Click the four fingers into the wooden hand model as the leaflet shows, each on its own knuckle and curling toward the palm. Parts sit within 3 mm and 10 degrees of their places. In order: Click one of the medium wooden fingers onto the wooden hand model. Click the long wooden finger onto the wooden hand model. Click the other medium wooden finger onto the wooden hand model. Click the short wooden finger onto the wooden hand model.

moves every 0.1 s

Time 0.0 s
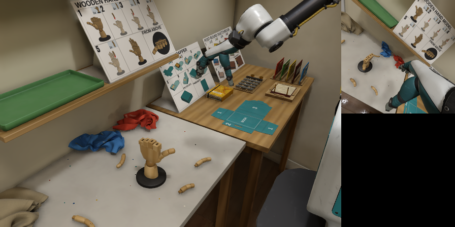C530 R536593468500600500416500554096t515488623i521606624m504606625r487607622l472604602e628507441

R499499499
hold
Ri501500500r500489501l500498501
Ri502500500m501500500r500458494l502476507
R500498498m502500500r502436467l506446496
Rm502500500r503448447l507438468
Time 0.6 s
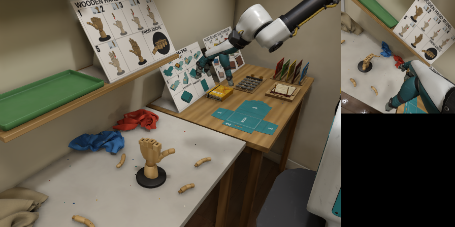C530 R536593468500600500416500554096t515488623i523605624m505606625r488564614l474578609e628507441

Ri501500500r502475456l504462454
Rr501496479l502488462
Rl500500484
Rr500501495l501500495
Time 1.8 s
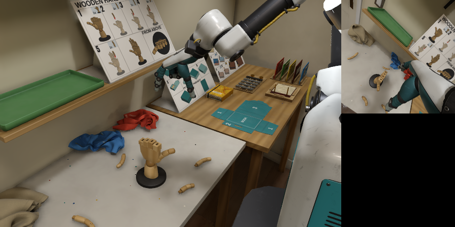C530 R500593443501600500411501546096t515488623i524605624m506606625r490540566l478539560e595506425

B512530515
B506516508
hold
hold
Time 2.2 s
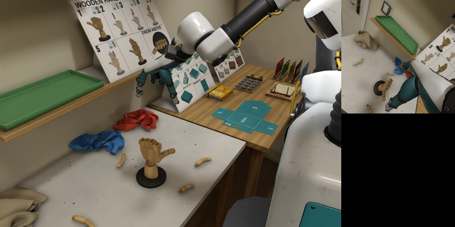C530 R491593436500600500410500544096t515488623i524605624m506606625r490540566l478539560e588508421

hold
hold
hold
hold
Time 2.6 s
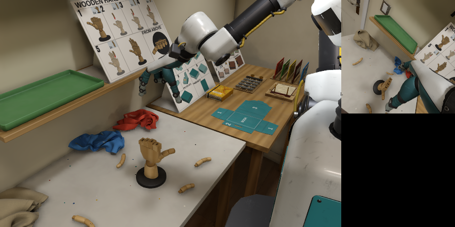C530 R493593437500600500410500544096t515488623i524605624m506606625r490540566l478539560e587506420

hold
hold
hold
hold
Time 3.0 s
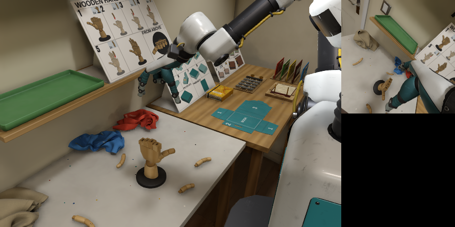C530 R492593437500600500410500544096t515488623i524605624m506606625r490540566l478539560e587507421

hold
R499502498
R499509498e501513505
R499519499e501522505
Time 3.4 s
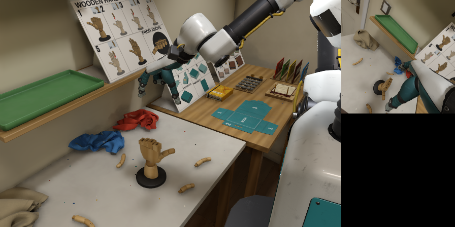C530 R492594436500600500410500544096t515488623i524605624m506606625r490540566l478539560e587508421

R499526499e501530505
R499525499500500500500e503530506
R500521498e504527505
R500514498e504522499
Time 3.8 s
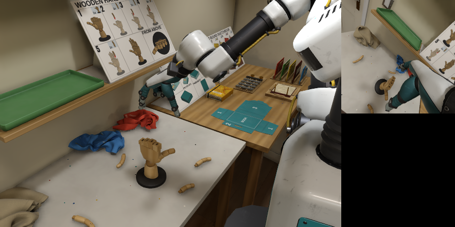C530 R492605437500600500410500544096t515488623i524605624m506606625r490540566l478539560e587519423

hold
R500499498
hold
hold
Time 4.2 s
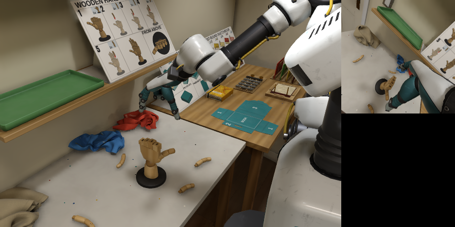C530 R492606436500600500410500544096t515488623i524605624m506606625r490540566l478539560e587521421

hold
hold
hold
R498498498500499501500
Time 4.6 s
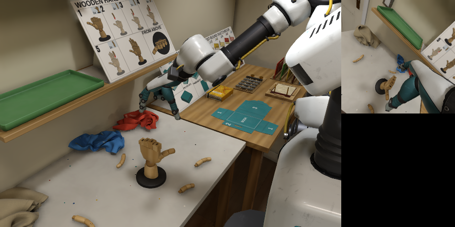C530 R492607437500600500410500544096t515488623i524605624m506606625r490540566l478539560e587521422

R496495499500499503500
R493492499500498504500
R490488499500497506500
R487485499500496508500
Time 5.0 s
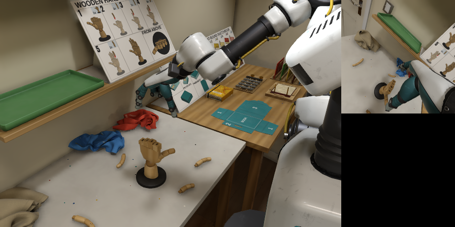C530 R489604437494600499409494541096t515488623i524605624m506606625r490540566l478539560e588522423

R485482499500495510500
R483479500500494511500
R483475499500493513500
R483472498500492514500
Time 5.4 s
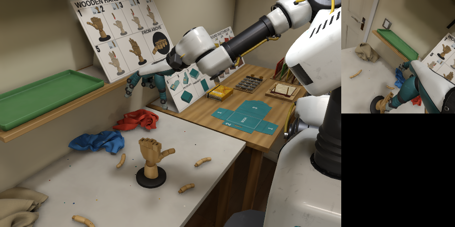C530 R482595437478598498408480533096t515488623i524605624m506606625r490540566l478539560e591525426

R483469498501491515500
R484467498501490516500
R486465497501489517500
R489463497501488517500
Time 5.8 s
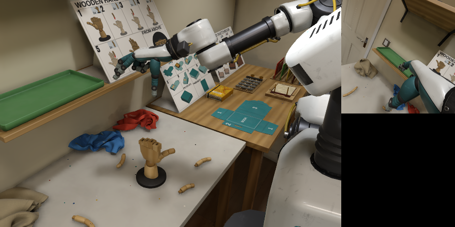C530 R475582436458591495411460519096t515488623i524605624m506606625r490540566l478539560e596531431

R493463497502488517500
R496464496503487517500
R500466496504486516500
R504469496504486515500
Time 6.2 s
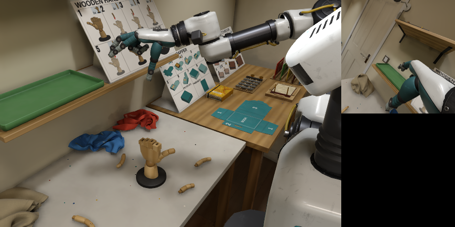C530 R474568435441580490420440501096t515488623i524605624m506606625r490540566l478539560e601540436

R507472496505485515500
R510477497506485513500
R514483498507485511500
R517490499508486509500
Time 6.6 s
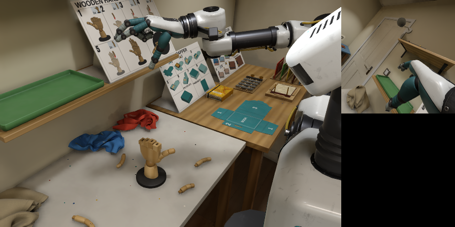C530 R479559435430570484433428480096t515488623i524605624m506606625r490540566l478539560e606551442

R519496499509486508500
R520503500510487505500
R521508502511488503500
R520513505511490500500
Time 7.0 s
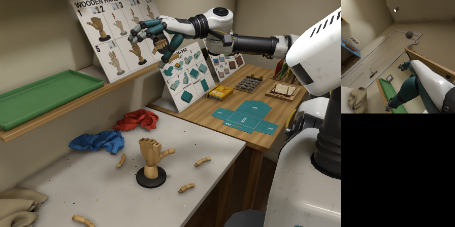C530 R487561435428567482443428459096t515488623i524605624m506606625r490540566l478539560e608566447

R519517508509492498500
R516520512508495496500
R513523516507498494500
R510525519506501492500
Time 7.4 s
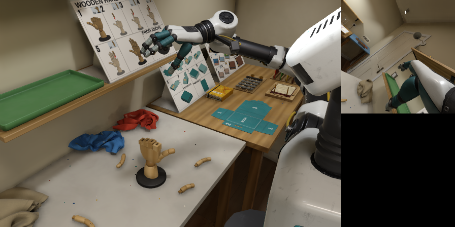C530 R494570441433573485442436449096t515488623i524605624m506606625r490540566l478539560e608579450

R508527521505504491500
R505528524504506490500
R502530526502508489500e487533504
R500531527501509488500e485530503
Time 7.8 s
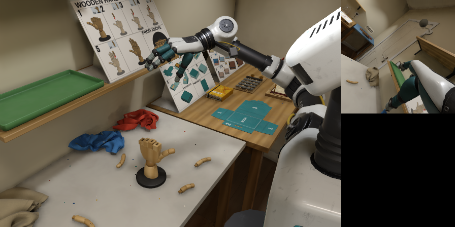C530 R496583452443582493430447453096t515488623i524605624m506606625r490540566l478539560e605592452

R498532527500511488500e481532503
R496531527500512487500
R495532526499513487500
R495529525498513487500
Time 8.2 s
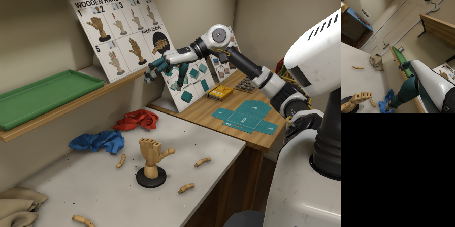C530 R495596463457590500415460466096t515488623i524605624m506606625r490540566l478539560e596605453

R495529524497514487500
R495528522496514487500
R494527520496514488500
R494525517496514488500
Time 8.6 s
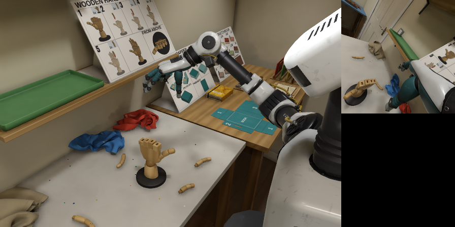C530 R494608472473596501405474485096t515488623i524605624m506606625r490540566l478539560e587612452

R494523515496514489500
R494521513495513489500
R495519511495512490500
R495517509496512491500
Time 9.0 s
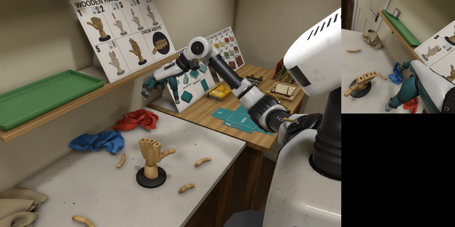C530 R492617477486599498401486502096t515488623i524605624m506606625r490540566l478539560e579616452

R495515507497511491500
R496512505497510492500
R496510503497509493500
R497509503497508494500
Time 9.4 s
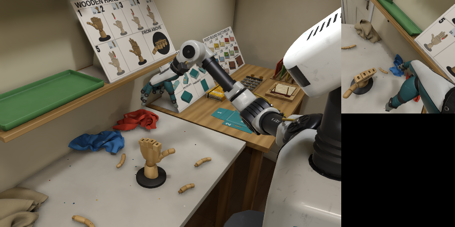C530 R490623480497600494401498517096t515488623i524605624m506606625r490540566l478539560e573618451

R497507502498507495500
R498505501498506496500
R499503500499504497500
R499502500499503498500
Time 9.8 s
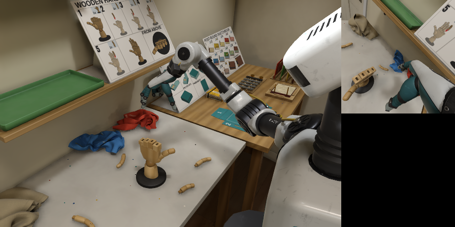C530 R490626481502600491403504525096t515488623i524605624m506606625r490540566l478539560e569619450

hold
R500499498
hold
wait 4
R501497497
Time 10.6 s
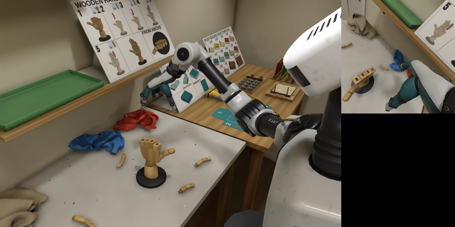C530 R489626481503599490404505526096t515488623i524605624m506606625r490540566l478539560e568620450

R501496497
hold
hold
hold
R494504500t500502500i500496501m500499500
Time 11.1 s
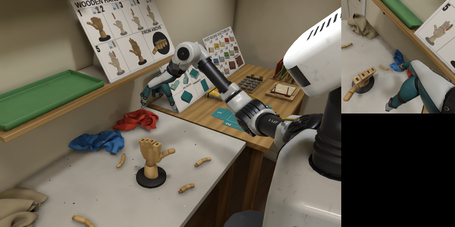C530 R490626481503599490404505526096t515488623i524605624m506606625r490540566l478539560e569619450

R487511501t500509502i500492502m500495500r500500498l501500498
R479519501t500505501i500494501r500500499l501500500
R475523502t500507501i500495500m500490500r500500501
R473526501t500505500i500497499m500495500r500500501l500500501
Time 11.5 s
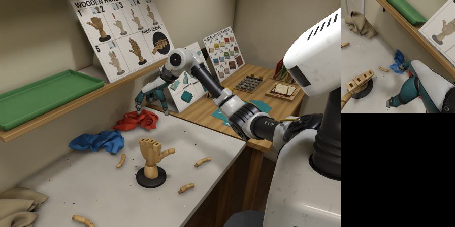C530 R482633482503599490404505526089t515495624i524598626m506600625r490540566l479539559e562623448

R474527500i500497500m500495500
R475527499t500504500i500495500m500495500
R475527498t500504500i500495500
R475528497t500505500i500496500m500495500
